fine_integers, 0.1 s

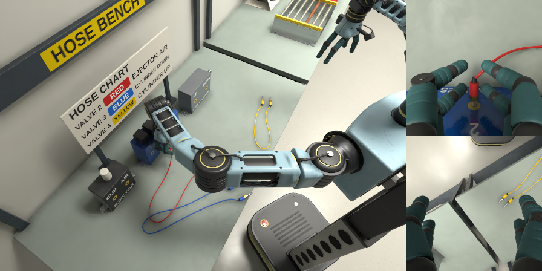R 405 -177 315, 0 0 -100, 0 100 0, 112, tips 19 -66 131, 19 66 131, -19 66 131, -19 -66 131. L 472 502 70, -10 -6 -99, -50 87 0, 16, tips 19 16 131, 19 -16 131, -19 -18 131, -19 17 131. Base. Camera -45 647 913, 49 -28 -82, -48 -87 1
40473,-17661,31483,-4,-31391,13,11170,1859,-6585,13116,1857,6569,13122,-1857,6569,13121,-1857,-6569,13122,47197,50191,7031,7804,-29233,462,1611,1857,1635,13109,1857,-1596,13107,-1857,-1764,13119,-1857,1707,13116,0,0,0

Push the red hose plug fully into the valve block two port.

40459,-17683,31488,-4,-31404,-2,11170,1859,-6583,13117,1857,6566,13123,-1857,6567,13123,-1857,-6567,13123,47013,50128,6926,7879,-29520,372,1698,1857,1666,13116,1857,-1660,13123,-1857,-1690,13096,-1857,1705,13117,-6,-3,1
